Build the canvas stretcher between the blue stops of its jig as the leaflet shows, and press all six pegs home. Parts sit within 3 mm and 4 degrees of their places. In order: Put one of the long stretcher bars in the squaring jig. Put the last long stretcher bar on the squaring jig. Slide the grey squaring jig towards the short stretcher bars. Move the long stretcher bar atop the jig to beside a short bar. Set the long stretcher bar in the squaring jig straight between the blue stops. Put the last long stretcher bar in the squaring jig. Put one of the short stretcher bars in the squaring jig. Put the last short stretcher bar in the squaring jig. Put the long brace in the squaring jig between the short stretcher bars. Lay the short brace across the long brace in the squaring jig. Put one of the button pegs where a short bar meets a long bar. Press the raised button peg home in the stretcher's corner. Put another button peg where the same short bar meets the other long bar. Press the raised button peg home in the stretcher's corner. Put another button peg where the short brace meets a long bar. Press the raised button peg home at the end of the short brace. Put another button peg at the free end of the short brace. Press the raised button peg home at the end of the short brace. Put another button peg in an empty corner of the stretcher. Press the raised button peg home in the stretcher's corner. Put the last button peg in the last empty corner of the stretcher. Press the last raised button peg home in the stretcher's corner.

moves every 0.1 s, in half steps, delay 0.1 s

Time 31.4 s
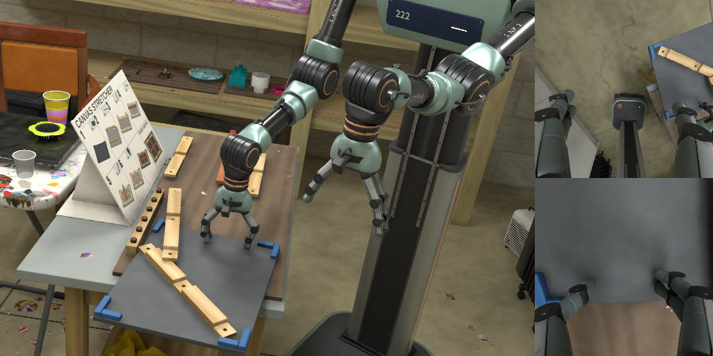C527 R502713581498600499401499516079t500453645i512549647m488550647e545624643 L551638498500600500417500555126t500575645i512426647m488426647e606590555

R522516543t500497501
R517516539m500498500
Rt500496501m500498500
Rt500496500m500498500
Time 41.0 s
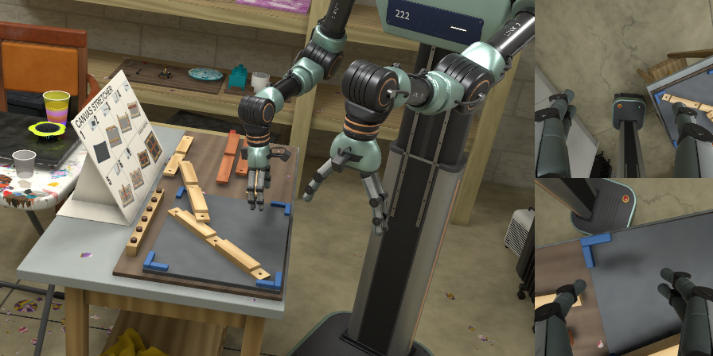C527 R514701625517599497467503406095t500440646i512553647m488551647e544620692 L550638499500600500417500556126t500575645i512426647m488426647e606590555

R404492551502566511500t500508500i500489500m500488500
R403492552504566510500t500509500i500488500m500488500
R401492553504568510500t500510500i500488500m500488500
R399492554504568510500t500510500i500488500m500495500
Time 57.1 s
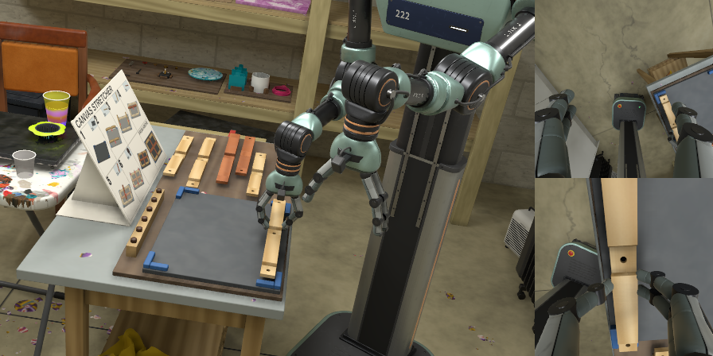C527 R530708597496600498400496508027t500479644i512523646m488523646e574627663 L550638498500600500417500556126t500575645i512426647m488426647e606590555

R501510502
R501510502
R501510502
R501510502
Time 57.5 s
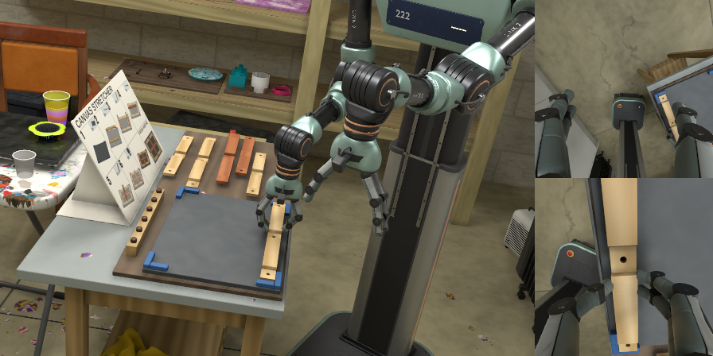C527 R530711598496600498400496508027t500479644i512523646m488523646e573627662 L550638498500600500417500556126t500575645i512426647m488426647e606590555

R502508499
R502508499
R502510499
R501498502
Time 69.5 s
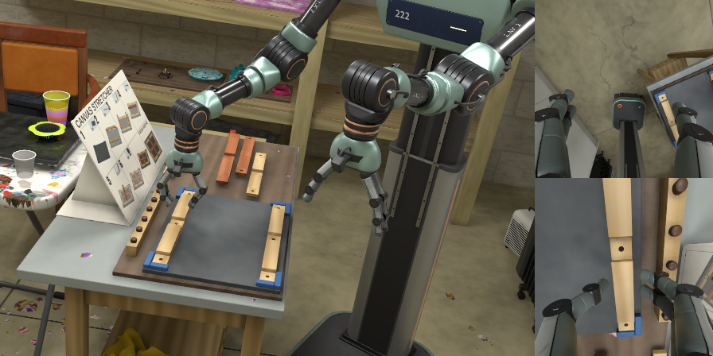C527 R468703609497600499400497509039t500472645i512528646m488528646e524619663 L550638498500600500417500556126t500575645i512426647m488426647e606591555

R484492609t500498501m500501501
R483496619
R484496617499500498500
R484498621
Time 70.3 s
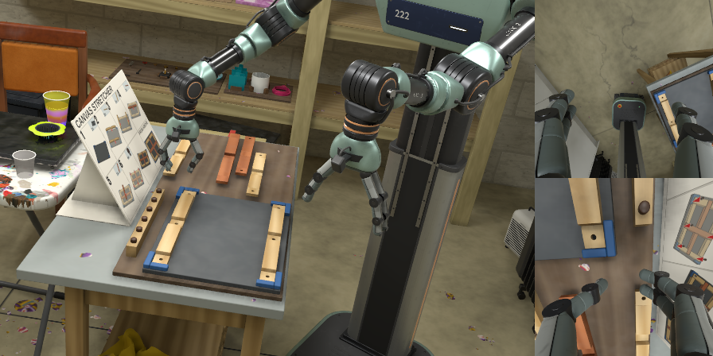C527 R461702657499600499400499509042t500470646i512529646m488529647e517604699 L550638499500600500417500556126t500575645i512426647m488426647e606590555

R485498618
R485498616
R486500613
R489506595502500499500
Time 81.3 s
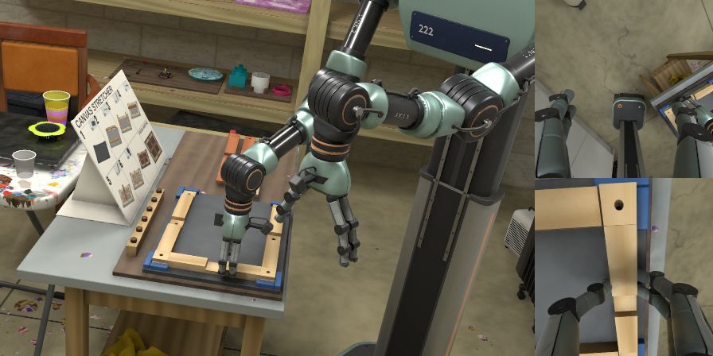C527 R503712552498600498491498400027t500478645i512522646m488522646e553620606 L535638474500600500428500569126t500575645i512426647m488426647e600591520

R503506501
R501508502
R501498502
hold
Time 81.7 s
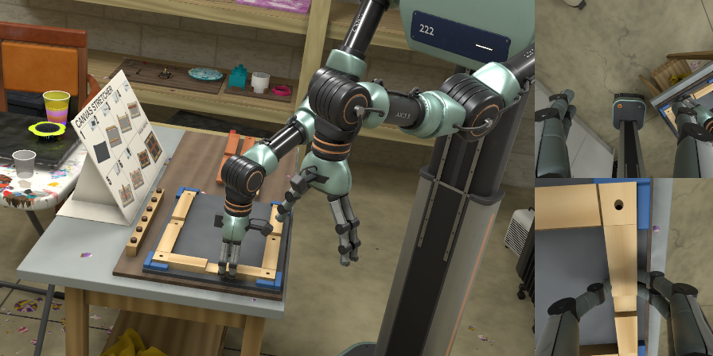C527 R503712552498600498491498400027t500478645i512522646m488522646e552619606 L536638475500600500428500569126t500575645i512426647m488426647e600590520

hold
hold
hold
hold
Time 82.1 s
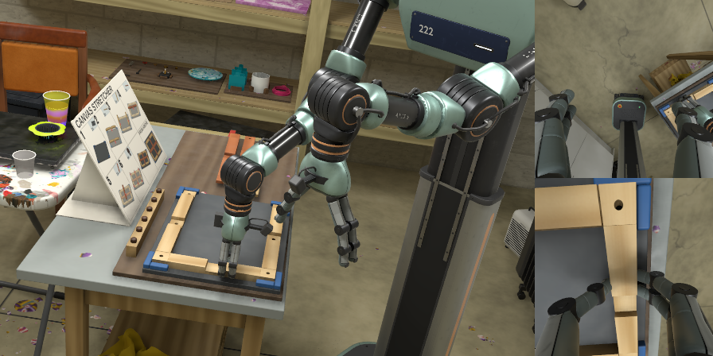C527 R503712552498600498491498400027t500478645i512522646m488522646e552619606 L535638474500600500428500569126t500575645i512426647m488426647e600590520

R503500501t500518493i500484494m500484494
Rt500503499i500497499m500497499
Rt500499500i500501500m500501500
R501498502t500498500i500503500m500503500
R503490501t500497500i500503500m500503500
R503478501t500497500i500504500m500504500
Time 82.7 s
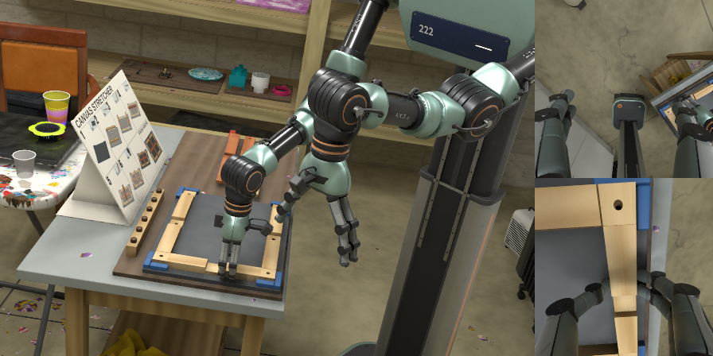C527 R503712552498600498491498400034t500474645i512525646m488525646e553620606 L535638474500600500428500569126t500575645i512426647m488426647e600590520

R503462501
R504452510500496500500
R506456536500486500500t500499500m500502500
R508472573500474500500t500498500i500501500
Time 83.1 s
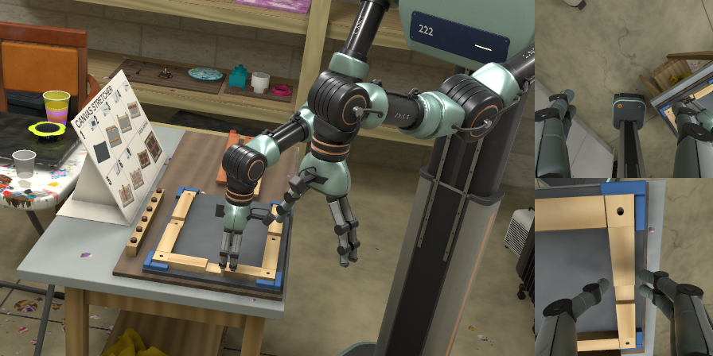C527 R503704554498600498495498400039t500472645i512528646m488528647e557622612 L535638474500600500428500569126t500575645i512426647m488426647e600591520

R511488604502462499500
R513496622502454499500
R513498629502450499500
R512498627500452500500
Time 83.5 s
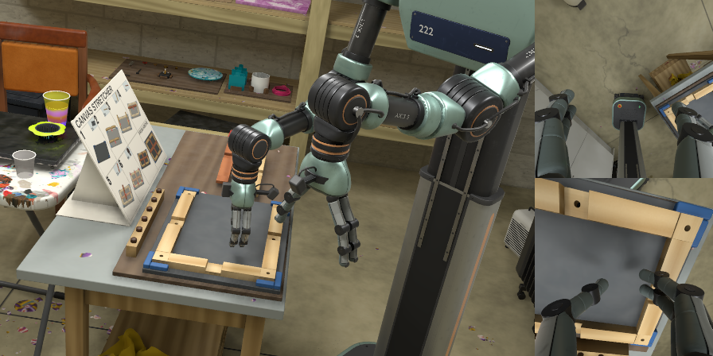C527 R506702577499600498525498403041t500470645i512528646m488529647e562627633 L535638475500600500428500569126t500575645i512426647m488426647e600590520

R514500628502452499500
R515500625502454499500
R513498626503452501500
R512496625501452502500
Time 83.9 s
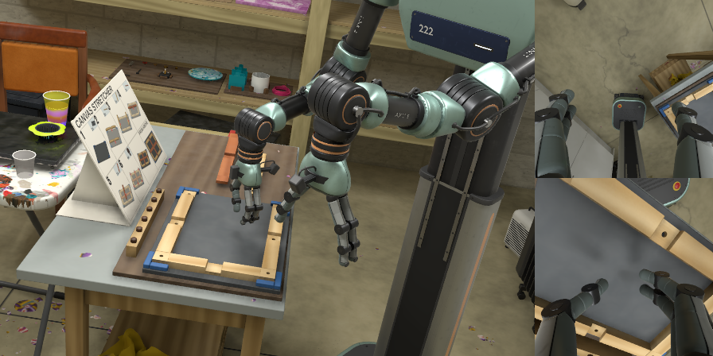C527 R508702603500600499556499417041t500470645i512528646m488529647e563623659 L535638475500600500428500569126t500575645i512426647m488426647e600590520

R513498626500452500500
R514498631502452499500
R514498628502452499500
R514498628500452500500
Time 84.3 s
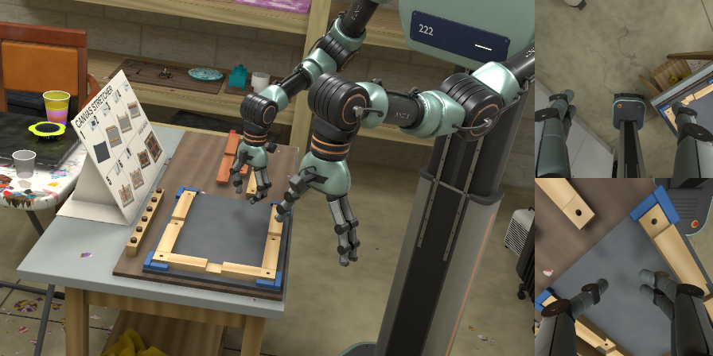C527 R511702630500600499581499442041t500470645i512528646m488529647e559609684 L535638475500600500428500569126t500575645i512426647m488426647e600590520

R514498624500454500500
R515498625501452502500
R515498625501452502500
R514500619500454500500
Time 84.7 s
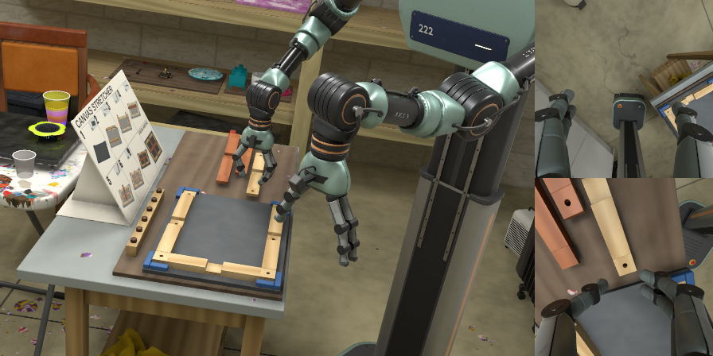C527 R513702655500600499596500472041t500470645i512528646m488529647e552589699 L535638475500600500428500569126t500575645i512426647m488426647e600590520

R512506601502462499500
R509514575500474500500
R508518542501486502500
R504516514501494502500
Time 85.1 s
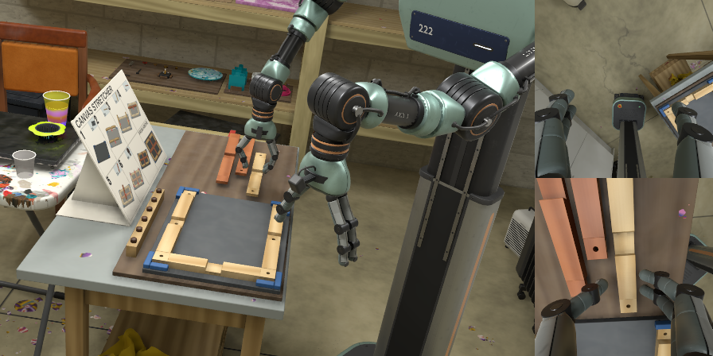C527 R515705672500600500600500493041t500470645i512528646m488529647e550582703 L535638475500600500428500569126t500575645i512426647m488426647e600590520

R504512500
R504508500
hold
R502500499
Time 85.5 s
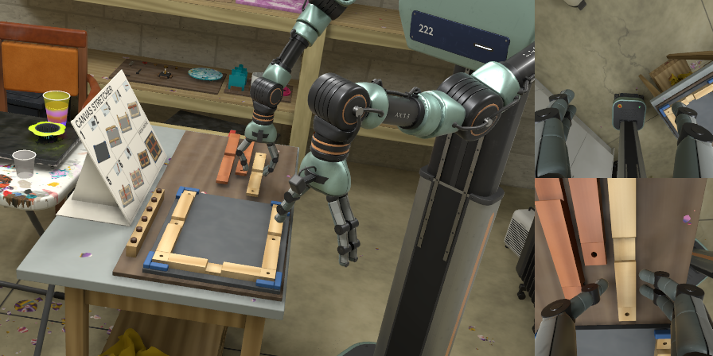C527 R515707672500600500600500493041t500470645i512528646m488529647e552585702 L535638475500600500428500569126t500575645i512426647m488426647e600590520

hold
hold
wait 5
R506512498
R508524497499502498500
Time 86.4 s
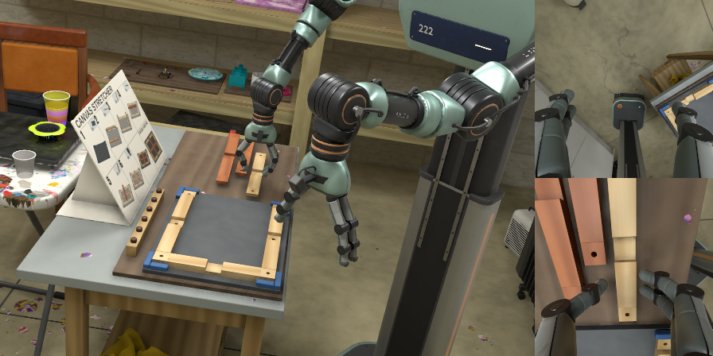C527 R515708672500600500600500493041t500470645i512528646m488529647e553586702 L535638475500600500428500569126t500575645i512426647m488426647e600590520

R506532498
R504530500t500503500i500497500m500496500
R503522501t500511500i500489500m500488500
R502512499m500488500
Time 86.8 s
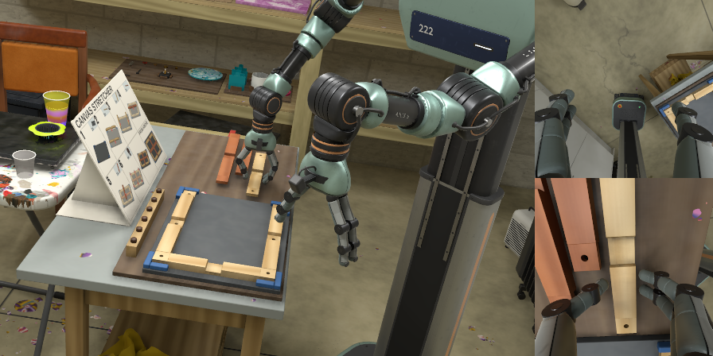C527 R516714671501600499600499492034t500474645i512525646m488525647e557593698 L535638475500600500428500569126t500575645i512426647m488426647e600590520

R502504499t500502500i500500501m500499500
Rt500510496i500493497m500492497
R502500499t500523490i500483494m500483493
R502498499t500531485i500476490m500476490
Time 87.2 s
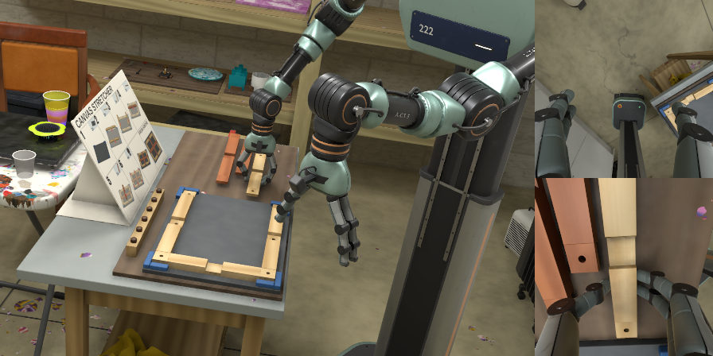C527 R516715671501600500600499492029t500477645i512523646m488522646e558594698 L535638475500600500428500569126t500575645i512426647m488426647e600590520

R503488501t500529486
R503476501t500530485i500475490m500475490
R501452502t500530486
R503438501
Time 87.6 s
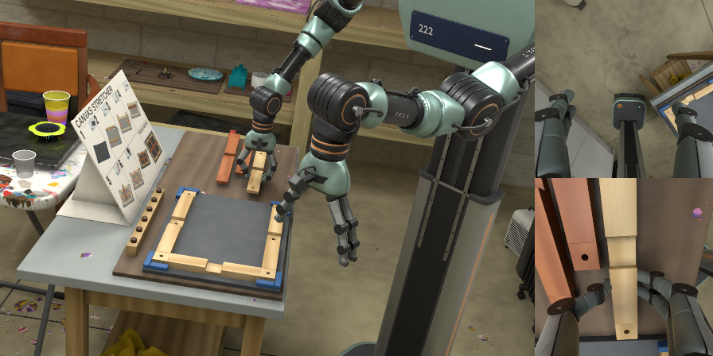C527 R515711671500600500600500492027t500478644i512522646m488522646e555589701 L535638475500600500428500569126t500575645i512426647m488426647e600590520

R504452500
hold
hold
hold
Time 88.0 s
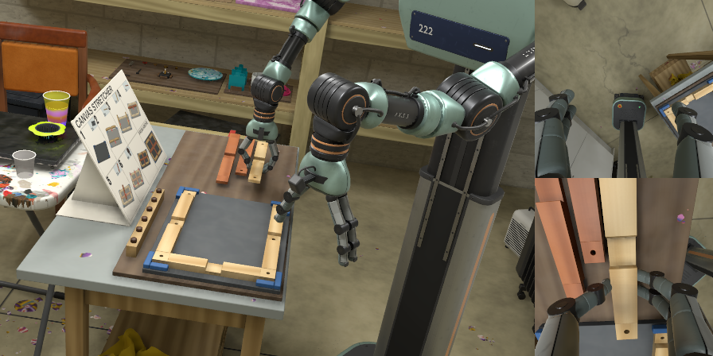C527 R516705671501600500600499492027t500478644i512522646m488522646e550582703 L535638475500600500428500569126t500575645i512426647m488426647e600590520

R496486490500510500500
R489476479500524500500
R480476465502540499500
R474484455502554499500
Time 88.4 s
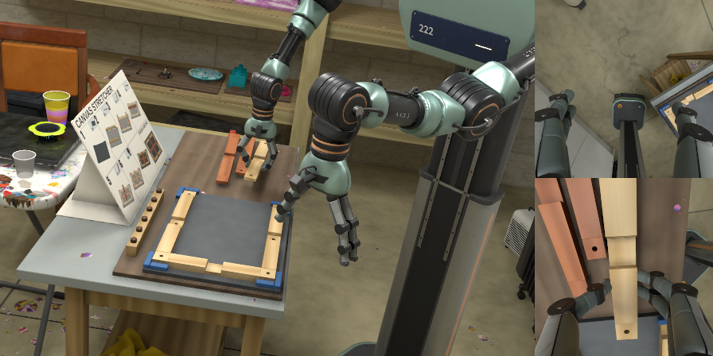C527 R513702667501600500597499476027t500478644i512522646m488522646e547580703 L535638475500600500428500569126t500575645i512426647m488426647e600590520

R470490448500560500500
R469494446500562500500
R469496446500564500500
R469496446500564500500
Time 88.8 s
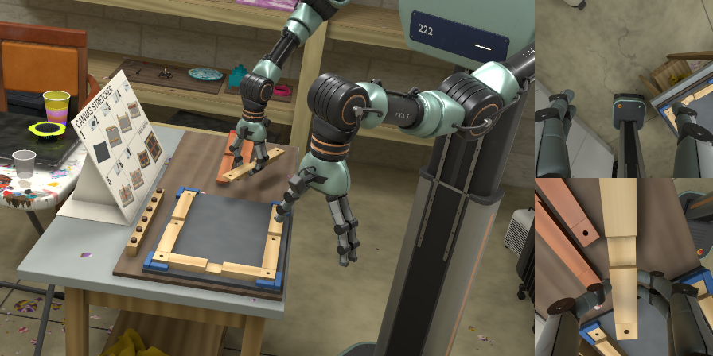C527 R506701657501600499578499437027t500478644i512522646m488522646e547588698 L535638475500600500428500569126t500575645i512426647m488426647e600590520

R470498448500564500500
R467498448500562500500
R467498448500562500500
R469498446500562500500
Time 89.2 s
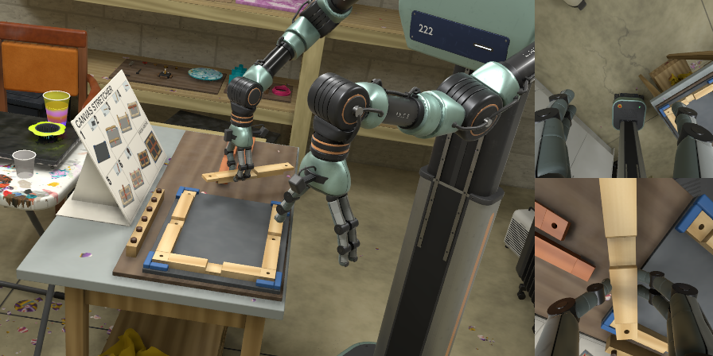C527 R499701646501600499542498409027t500478644i512522646m488522646e547598691 L535638475500600500428500569126t500575645i512426647m488426647e600590520

R470500448499562498500
R472502452499560498500
R476508458500550500500
R481514467498540501500
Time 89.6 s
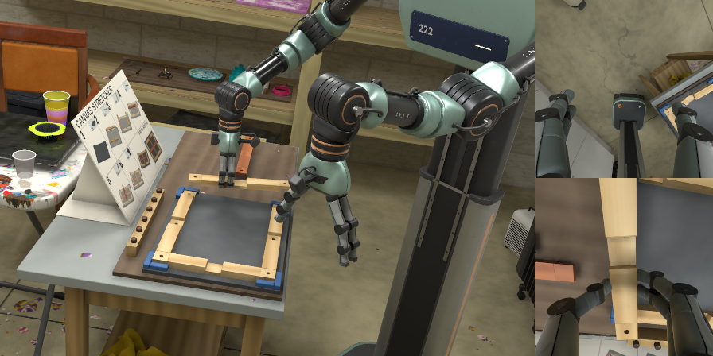C527 R493702636502600498501498400027t500478644i512522646m488522646e547607681 L535638475500600500428500569126t500575645i512426647m488426647e600590520

R491516482500522500500
R498516494
R503512501501500502500
R503506501
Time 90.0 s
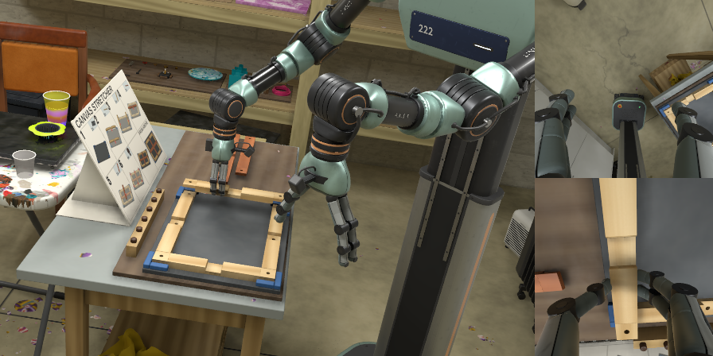C527 R491706633501600498491498400027t500478644i512522646m488522646e547610677 L535638475500600500428500569126t500575645i512426647m488426647e600590520

R503502501
hold
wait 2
R503498501
R501504502497500499500
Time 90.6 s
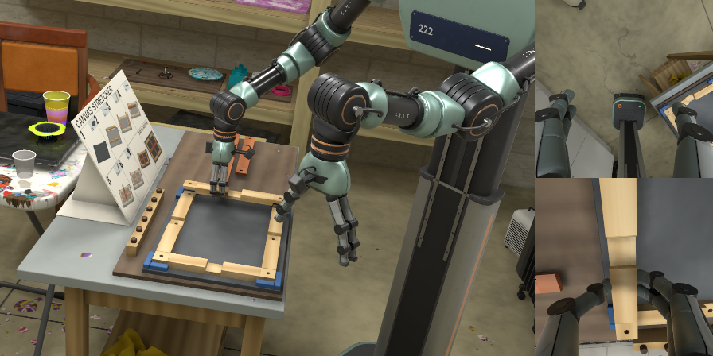C527 R491707633501600498492498400027t500478644i512522646m488522646e548611676 L535638475500600500428500569126t500575645i512426647m488426647e600590520

R501508502
R502510499
R502510499
R503508501
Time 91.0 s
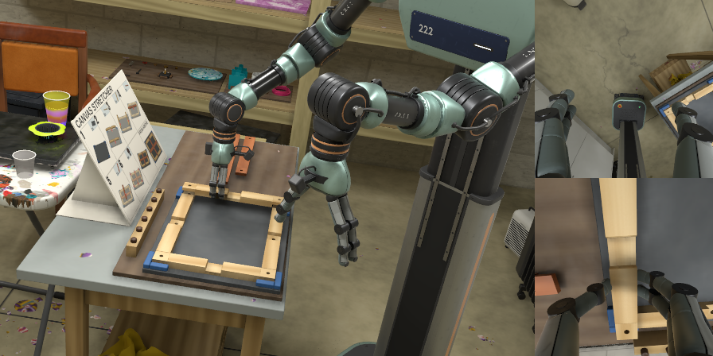C527 R491709633501600497492497400027t500478644i512522646m488522646e548612675 L535638475500600500428500569126t500575645i512426647m488426647e600590520

R503508501
R504510500
R503510501
R503508501
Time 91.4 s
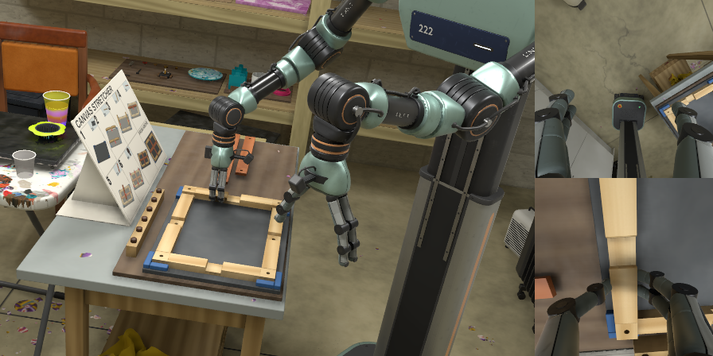C527 R491711633501600497492497400027t500478644i512522646m488522646e548613673 L535638475500600500428500569126t500575645i512426647m488426647e600590520

R502508499
R502506499
R503506501
hold
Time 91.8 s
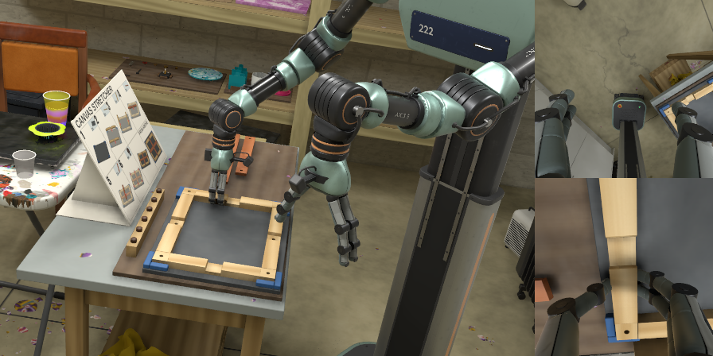C527 R491713633501600497492497400027t500478644i512522646m488522646e548613672 L536638475500600500428500569126t500575645i512426647m488426647e600590520

R500498500
R503498501
hold
hold
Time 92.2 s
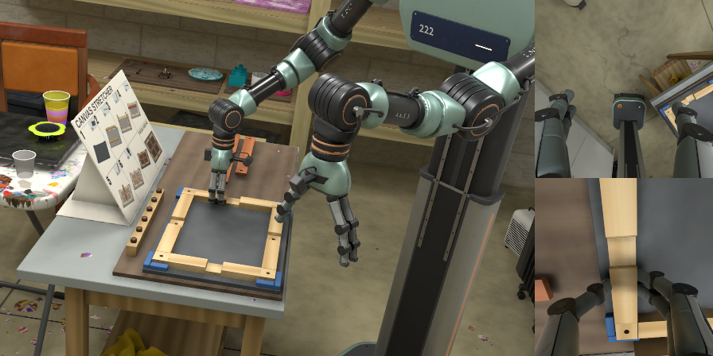C527 R491712633501600497492497400027t500478644i512522646m488522646e548613672 L535638475500600500428500569126t500575645i512426647m488426647e600590520

hold
hold
R503500501t500521492i500482494m500482494
R503502501t500506498i500494499m500494499
R503500501t500499500i500501500m500501500
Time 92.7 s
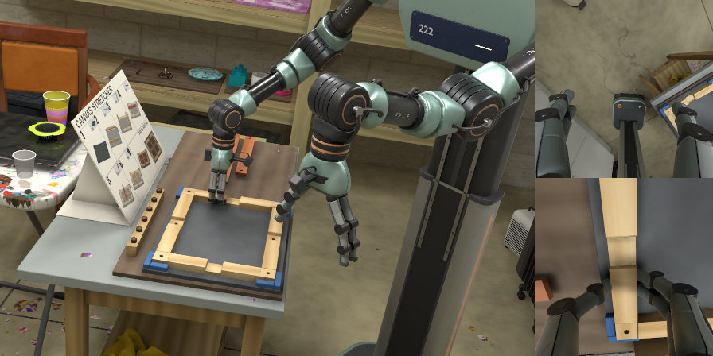C527 R491712633501600497492497400029t500477644i512523646m488523646e548613672 L535638475500600500428500569126t500575645i512426647m488426647e600590520

R503498501t500498500i500502500m500502500
R503490501t500497500i500503500m500503500
R503478501t500497500i500503500m500503500
R503462501i500503500m500503500
R503452505500504500500t500500501i500501500m500501500
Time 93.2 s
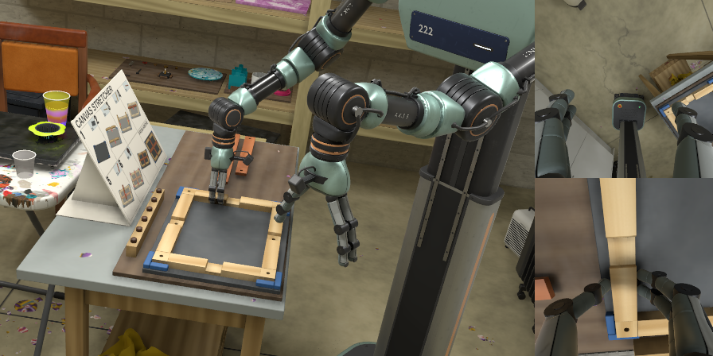C527 R491710633501600497492497400036t500473645i512526646m488526647e548611675 L535638475500600500428500569126t500575645i512426647m488426647e600590520

R504458528500520500500t500500501
R505472556500540500500
R505486579502554499500t500499500
R505494594502564499500
